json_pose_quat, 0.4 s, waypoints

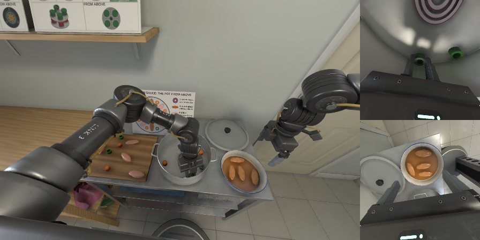R 439 -320 226, 0 0 -100, -100 2 0, 110. L 381 -21 35, -22 -9 -97, 40 -92 -1, 26. Base. Camera 132 9 663, 71 7 -70, 10 -99 0
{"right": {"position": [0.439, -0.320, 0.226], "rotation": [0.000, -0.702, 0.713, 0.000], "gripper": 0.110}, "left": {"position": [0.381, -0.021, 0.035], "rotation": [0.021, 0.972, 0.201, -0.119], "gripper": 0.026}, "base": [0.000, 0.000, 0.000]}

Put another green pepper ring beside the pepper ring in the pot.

{"left": {"position": [0.381, -0.020, 0.024], "rotation": [0.021, 0.972, 0.201, -0.118], "gripper": 0.041}}
